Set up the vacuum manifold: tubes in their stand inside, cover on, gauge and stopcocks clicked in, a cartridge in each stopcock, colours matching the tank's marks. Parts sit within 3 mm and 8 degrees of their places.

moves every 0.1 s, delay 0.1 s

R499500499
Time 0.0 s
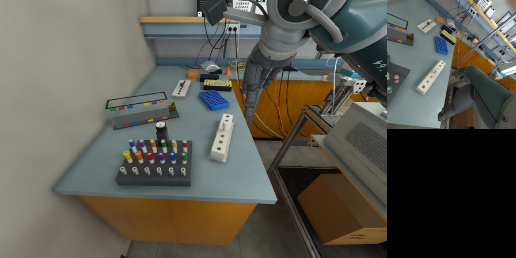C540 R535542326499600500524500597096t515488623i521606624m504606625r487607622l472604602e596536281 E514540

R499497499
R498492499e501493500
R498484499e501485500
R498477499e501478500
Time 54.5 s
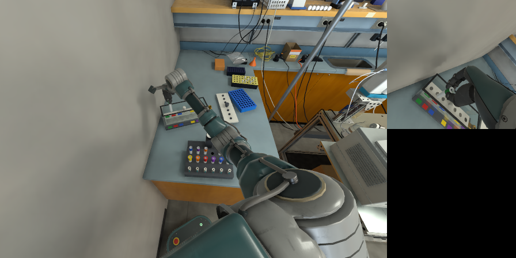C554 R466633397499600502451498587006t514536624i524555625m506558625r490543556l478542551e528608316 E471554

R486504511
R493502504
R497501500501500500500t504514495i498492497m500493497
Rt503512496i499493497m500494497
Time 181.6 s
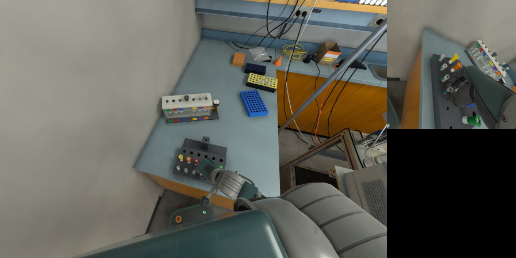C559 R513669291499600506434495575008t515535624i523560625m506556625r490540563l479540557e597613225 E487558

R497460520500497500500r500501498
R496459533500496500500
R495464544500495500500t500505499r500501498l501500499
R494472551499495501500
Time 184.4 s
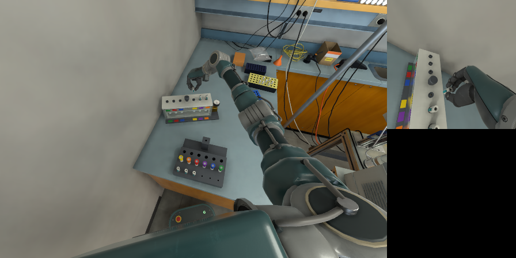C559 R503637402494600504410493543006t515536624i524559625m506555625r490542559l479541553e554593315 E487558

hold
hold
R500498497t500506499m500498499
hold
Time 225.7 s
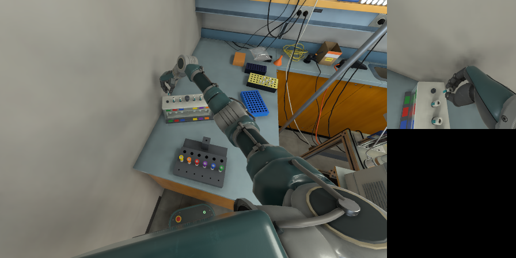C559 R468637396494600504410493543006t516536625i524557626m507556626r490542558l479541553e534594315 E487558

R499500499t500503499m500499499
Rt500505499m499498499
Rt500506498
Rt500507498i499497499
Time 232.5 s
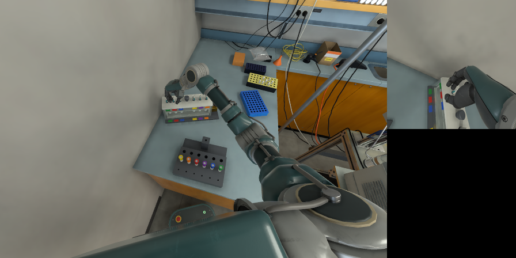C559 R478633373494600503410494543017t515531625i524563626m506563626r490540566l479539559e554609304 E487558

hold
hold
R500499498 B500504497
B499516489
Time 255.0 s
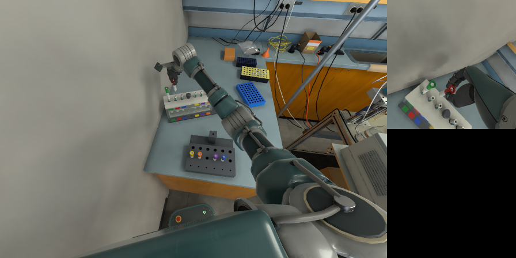C559 R477622399498600503453496588007t515536624i524558625m506558625r490542556l478542551e539597314 E487558

R496501507
R498501502
hold
hold
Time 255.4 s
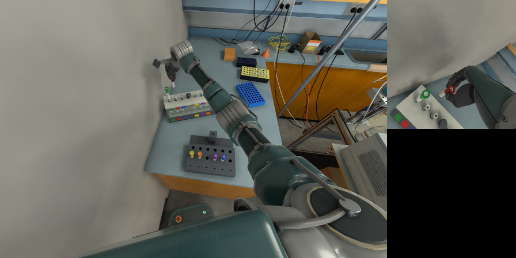C559 R475622404498600505452495588007t515536624i524558625m506558625r490542556l478542551e535593315 E487558

hold
hold
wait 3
R502500488
R503501479500499499500
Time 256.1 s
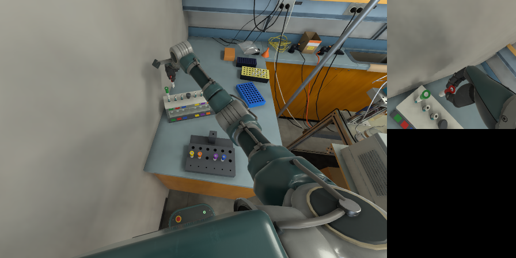C559 R475623403498600505453495588007t515536624i524558625m506558625r490542556l478542551e536594315 E487558

R504502476
R504503479
R502505483e510508495
R501506489i500497500r499501500
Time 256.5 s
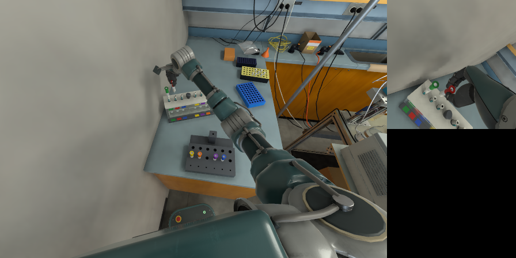C559 R477624396499600505452495587007t515536624i524558625m506558625r490542556l478542551e540599312 E487558

R500505494
R499504497
R499504498
R499506498
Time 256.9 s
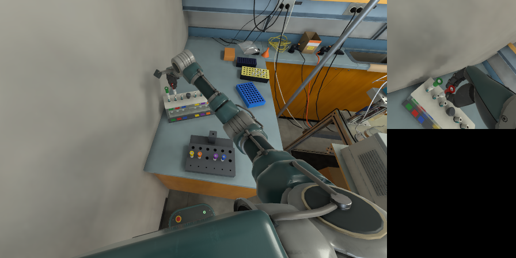C559 R477626394499600505452495587007t515536624i524558626m506558625r490543556l478542551e542601311 E487558

R499506498
R499505498
R500504498500500499500
hold
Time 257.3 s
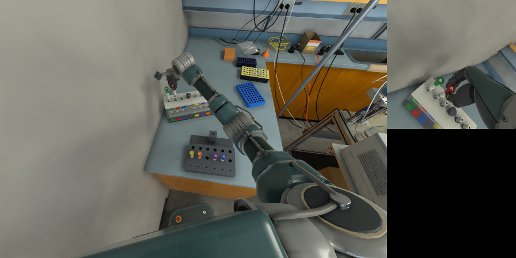C559 R477628394499600505452495587007t515536624i524558626m506558625r489543556l478542551e542602311 E487558

hold
hold
R499495501
R498488505
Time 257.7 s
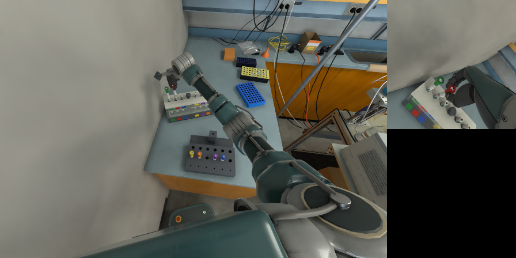C559 R477627394500600505452495587007t515536624i524558626m506558625r489543556l478542551e542602311 E487558

R495486513
R493490520
R493494521
R494495517
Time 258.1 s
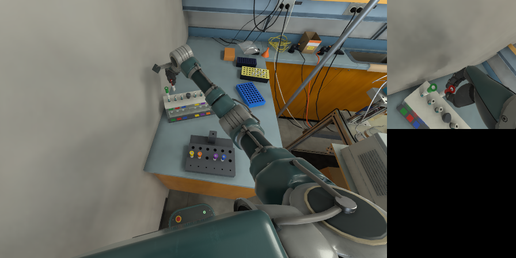C559 R475624401500600504452496587007t515536624i524558626m506558625r489543556l478542551e537595315 E487558

R497497509
hold
R500499498
hold
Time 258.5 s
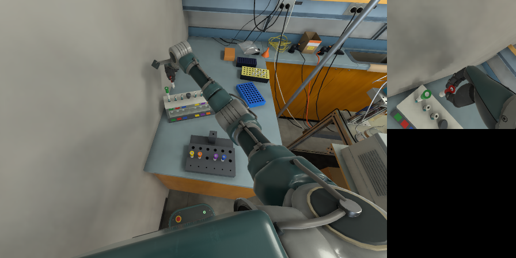C559 R474623404499600505452496587007t515536624i524558626m506558625r489543556l478542551e535593316 E487558

hold
hold
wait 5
R502500489499500500500
R504501481499500501500
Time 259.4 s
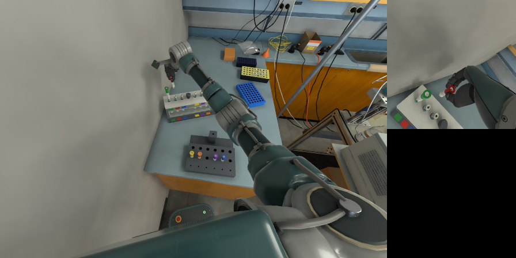C559 R475623403500600504452496587007t515536624i524558626m506558625r489543556l478542551e536594315 E487558

R506503477499500502500
R506503479498500502500i499496498
R503504484498500502500
R501505489
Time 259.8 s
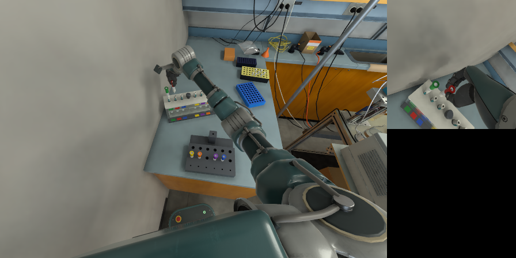C559 R477624396497600503452496588007t515536624i524557625m506558625r489543556l478542551e540599312 E487558

R500505493
R500504496
R500504498
R499506499
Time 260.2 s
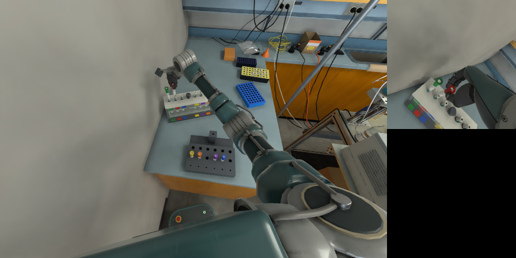C559 R477626394496600502452496588007t515536624i524557625m506558625r489543556l478542551e542601311 E487558

R499506499
R499506498
hold
hold
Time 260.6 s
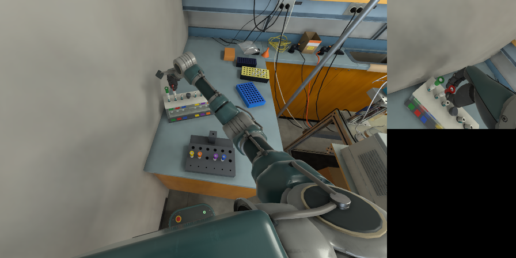C559 R477629394496600502452497588007t515536624i524557625m506558625r489543556l478542551e542602310 E487558

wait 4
R499499499
hold
hold
hold
R499503498
R499506498
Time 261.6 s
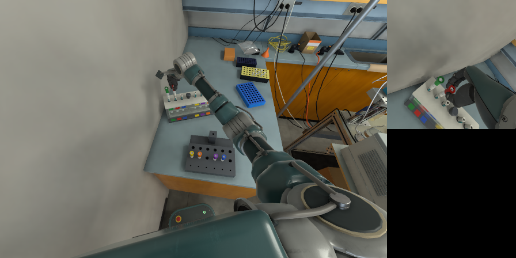C559 R477629394496600502452496588007t515536624i524557625m506558625r489543556l478542551e542602310 E487558

hold
R499501499
hold
hold
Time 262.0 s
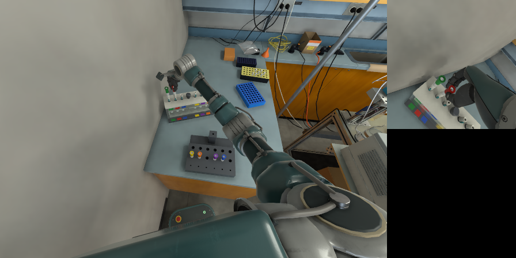C559 R477630394496600502452496588007t515536624i524557625m506558625r489543556l478542551e542603310 E487558

Rt500505499i499498500m500498500
Rt500502500i500499500m500499500
Rt500499500i500501500m500501500
Rt500499500
Rt500498500i500502500m500502500
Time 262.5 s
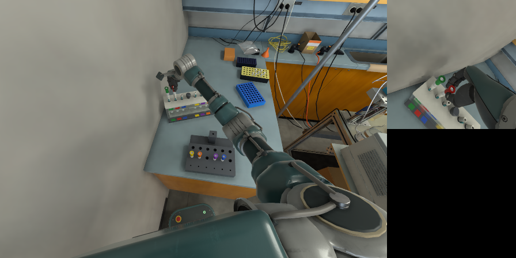C559 R477630394496600502452496588009t515535624i524558625m506559625r489543556l478542551e542603310 E487558

Rt500498500i500503500m500503500
Rt500494500i500507500m500506500r500499501l500499501
R499499498t500492500i500509500m500508500r500500503
Rt500493500m500507500r500499504l501498505
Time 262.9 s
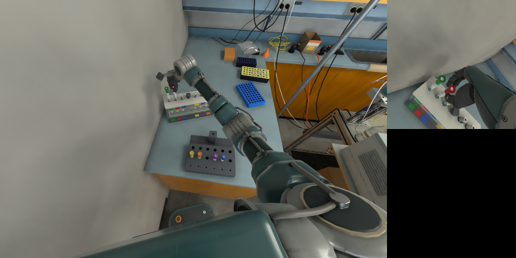C559 R477631394496600502452497588018t515530624i524563625m506563625r490542557l478541551e542603310 E487558

Rr501497505l501499504
Rt500498500r500498506l501499506
Rr500499505
R499497499l501499503
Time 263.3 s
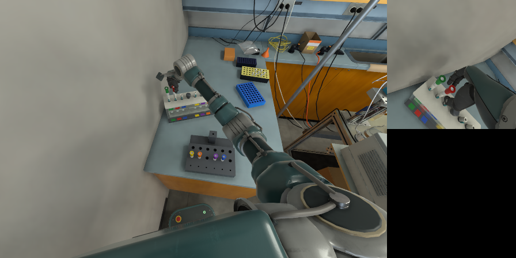C559 R477631394496600502452496588029t515525624i524569625m506569625r490540563l479539557e542603310 E487558

R499488498r500500502
R501478496l500500501
R510476484500502500500
R521484471500503500500
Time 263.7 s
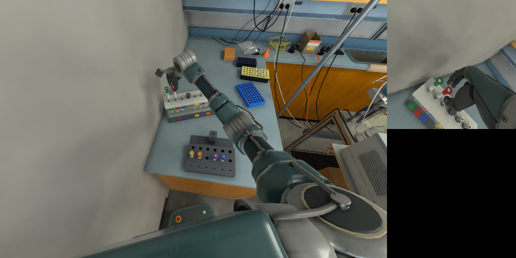C559 R478625393496600502452496588029t515525624i524569625m506569625r490540566l479539559e542602310 E487558

R529497460500504500500
R533508456500504500500e539521476
R533516455499505499500e540520471
R532520456499505499500
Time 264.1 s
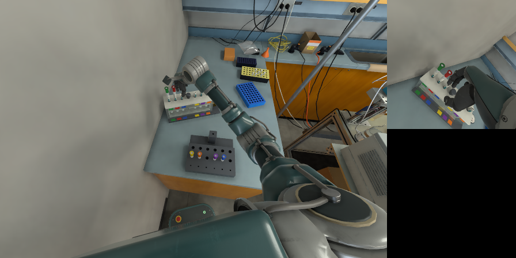C559 R489625378496600503457495590029t515525624i524569625m506569625r490540566l478539560e555609304 E487558

R531521456499506499500
R531522456499506499500
R531522456499506499500
R532523456499506500500
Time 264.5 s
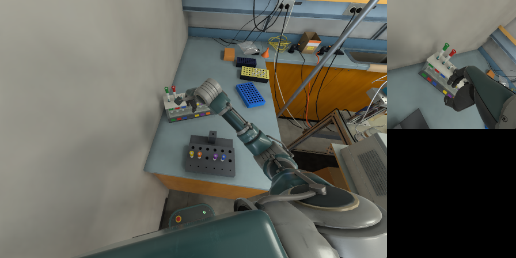C559 R504635358498600503465496594029t515525624i524569625m506569625r490540566l478539560e573617285 E487558

R531523457500507500500
R531523457500507499500
R530522457500506499500
R531522457499506499500
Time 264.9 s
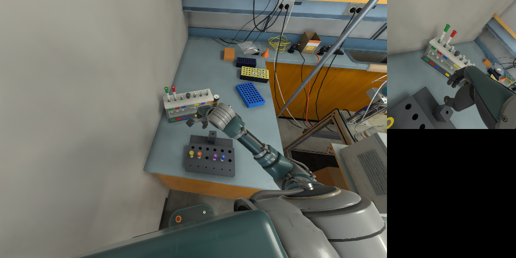C559 R515643343498600504473496596029t515525624i524569625m506569625r490540566l478539560e584619272 E487558

R531522457499505499500
R531521457500505499500e534482454
R531520456500505499500
R530518457500504499500
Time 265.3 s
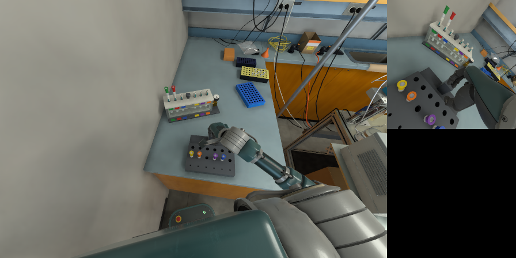C559 R528651326499600504481496598029t515525624i524569625m506569625r490540566l478539560e597615252 E487558

R526514463499503500500
R520509471499502500500
R513505481
R507503489500501499500
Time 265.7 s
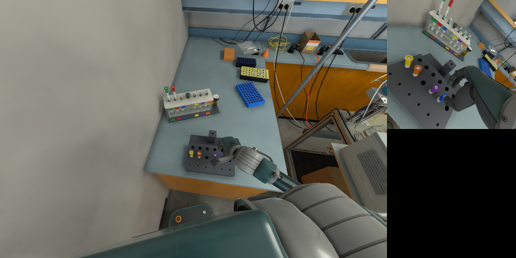C559 R538656313499600503484497599029t515525624i524569625m506569625r490540566l478539560e607605237 E487558

hold
R500500499
hold
hold
R499500499
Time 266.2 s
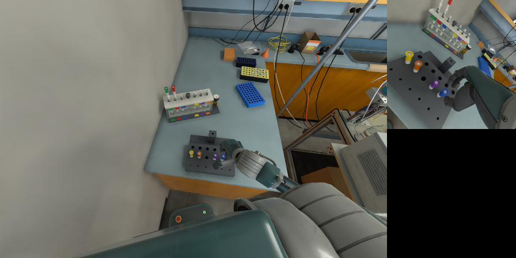C559 R540657311500600503485497599029t515525624i524569625m506569625r490540566l478539560e608603234 E487558

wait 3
R499501500
hold
hold
R499500500
hold
hold
R498507500
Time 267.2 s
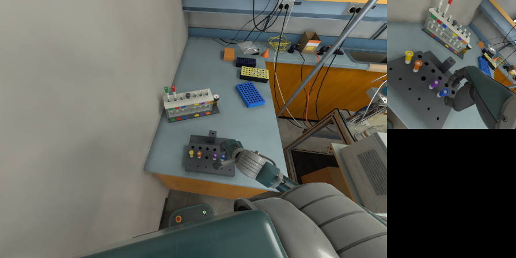C559 R540657311500600503485497599029t515525624i524569625m506569625r490540566l478539560e608603233 E487558

R498514500
R498517500501499501500
R499516499
R499512499
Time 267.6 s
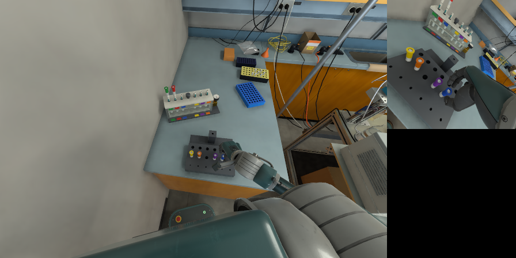C559 R539663311499600504484496599029t515525624i524569625m506569625r490540566l478539560e607605232 E487558

R499508499
hold
hold
hold
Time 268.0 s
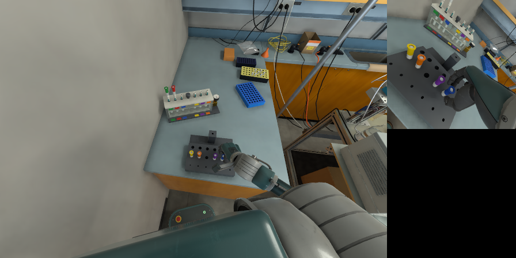C559 R539665311499600504484496599029t515525624i524569625m506569625r490540566l478539560e606605231 E487558

Rt500505500i499495500m500495500
Rt500511500i499489500m500490500
Rt500511500i500489500m500489500
Rt501503499i500498499m500499499r500500499
Rt500499500i500498500m500499500r500501500
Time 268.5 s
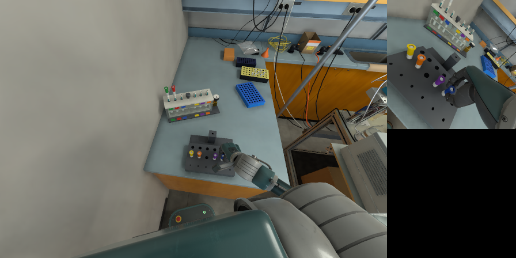C559 R539665311499600504484496599010t515534624i524559625m506559625r490540566l478539560e606605231 E487558

Rt500501500i500498500m500499500
Rt500506499i499495500m500495500r500500498l501500498
Rt501509498i499495499m500495499r500500497
Rl501500497
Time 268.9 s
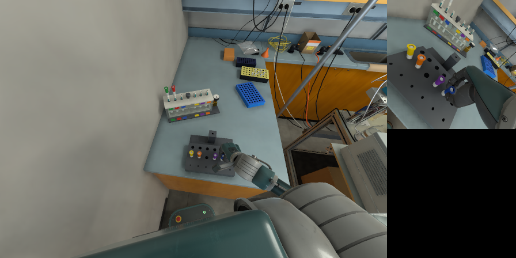C559 R539665311499600504484496599008t515535624i523557626m507558625r490540564l479539558e606605231 E487558

Rt501508498i499496498m499496498r500500497
R499495500r500500497l501500497
R499485500e507492506
R498476501r500500497l500500498e510490510
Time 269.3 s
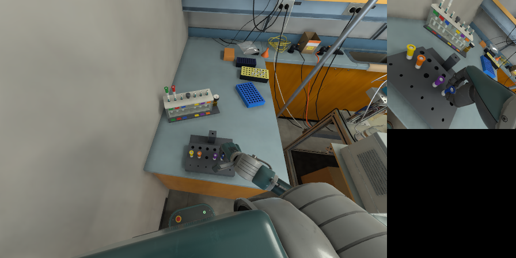C559 R539663311499600504484496599007t515535624i523557625m506558625r490540561l479539555e607604232 E487558

R497472504i500496499l500500498e509491513
R491471514500499500500
R482470528500498500500t500508498r500501498l500501498
R475472539500496500500
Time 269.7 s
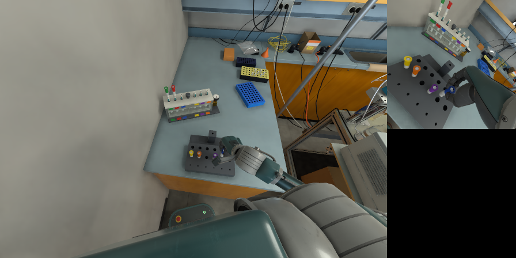C558 R536651317499600504483496598007t515535624i524557625m506558625r490540559l479540553e607605241 E487558

R472474545500496500500
R472477546500495500500r500501498l500501499
R471478546500495500500
R471479546501494500500
